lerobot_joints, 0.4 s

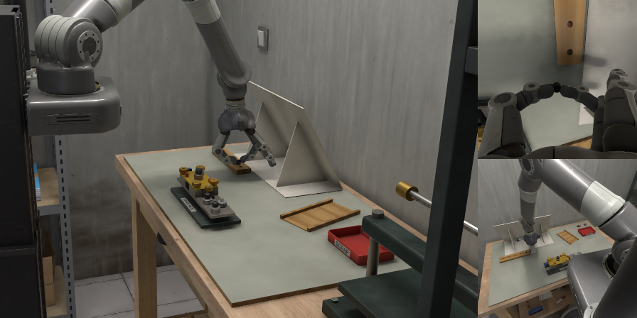R joints -42 56 -11 97 9 28 14, 548 313 65, 8 1 -100, 100 1 8, 10, tips 0 -18 157, 30 104 173, 0 15 159, -30 98 175. Torso joints 978. Base. Camera 55 -1498 707, 25 91 -32, 97 -25 3
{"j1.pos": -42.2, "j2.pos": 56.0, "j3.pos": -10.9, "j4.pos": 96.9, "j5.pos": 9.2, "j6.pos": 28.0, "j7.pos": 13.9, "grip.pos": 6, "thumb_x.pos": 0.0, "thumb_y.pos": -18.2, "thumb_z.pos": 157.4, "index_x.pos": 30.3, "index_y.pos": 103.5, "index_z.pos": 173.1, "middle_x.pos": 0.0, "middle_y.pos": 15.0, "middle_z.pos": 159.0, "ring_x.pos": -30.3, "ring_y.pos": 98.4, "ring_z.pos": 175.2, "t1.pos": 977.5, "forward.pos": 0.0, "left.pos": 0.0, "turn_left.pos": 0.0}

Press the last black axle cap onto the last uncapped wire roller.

{"j1.pos": -40.7, "j2.pos": 49.6, "j3.pos": -9.7, "j4.pos": 107.6, "j5.pos": 9.8, "j6.pos": 22.9, "j7.pos": 12.4, "grip.pos": 0, "thumb_x.pos": 0.0, "thumb_y.pos": -13.5, "thumb_z.pos": 155.2, "index_x.pos": 30.3, "index_y.pos": 108.3, "index_z.pos": 169.6, "middle_x.pos": 0.0, "middle_y.pos": 8.8, "middle_z.pos": 156.1, "ring_x.pos": -30.3, "ring_y.pos": 98.5, "ring_z.pos": 175.1, "t1.pos": 977.5, "forward.pos": 0.0, "left.pos": 0.1, "turn_left.pos": 0.0}
